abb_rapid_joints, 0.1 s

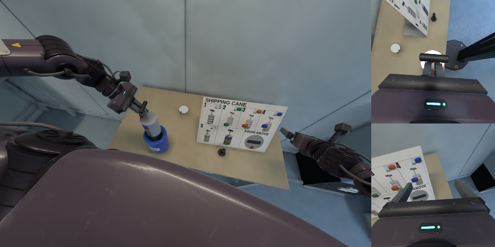R joints -25 71 9 125 -30 -36 88, 513 -337 265, 77 0 -64, 0 -100 0, 110. L joints 27 123 -41 133 -35 39 53, 329 294 340, 11 -55 -83, -98 -21 0, 7. Torso joints 805. Base. Camera 116 26 750, 47 19 -86, 37 -93 0
T_ROB_R: MoveAbsJ [-24.8,70.6,9.4,125.2,-29.6,-36.5,87.8], vmax, fine, tool0;
T_ROB_R: g_MoveTo 110.0;
T_ROB_L: MoveAbsJ [26.8,122.7,-40.8,133.2,-35.4,38.7,52.9], vmax, fine, tool0;
T_ROB_L: g_MoveTo 7.3;
Set_torso [805.3];
Set_base [0.0,0.0,0.0];

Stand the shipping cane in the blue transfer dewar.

T_ROB_R: MoveAbsJ [-24.9,70.6,9.4,125.1,-29.5,-36.4,87.7], vmax, fine, tool0;
T_ROB_L: MoveAbsJ [27.2,123.7,-41.7,133.7,-35.0,40.1,50.8], vmax, fine, tool0;
T_ROB_L: g_MoveTo 0.0;
